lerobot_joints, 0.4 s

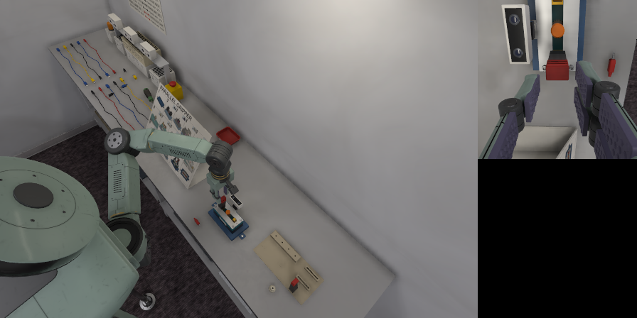R joints -59 106 67 122 64 99 29, 587 -43 174, 0 0 -100, -99 14 0, 34. Torso joints 612. Base. Camera 235 -414 1094, 46 38 -81, 67 -74 3
{"j1.pos": -58.8, "j2.pos": 106.4, "j3.pos": 67.2, "j4.pos": 122.2, "j5.pos": 63.7, "j6.pos": 99.4, "j7.pos": 28.9, "grip.pos": 28, "t1.pos": 612.1, "forward.pos": 0.0, "left.pos": 0.0, "turn_left.pos": 0.0}

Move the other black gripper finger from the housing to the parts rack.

{"j1.pos": -59.0, "j2.pos": 105.9, "j3.pos": 68.7, "j4.pos": 123.3, "j5.pos": 64.9, "j6.pos": 98.1, "j7.pos": 28.7, "grip.pos": 28, "t1.pos": 611.2, "forward.pos": 0.0, "left.pos": 0.0, "turn_left.pos": 0.0}
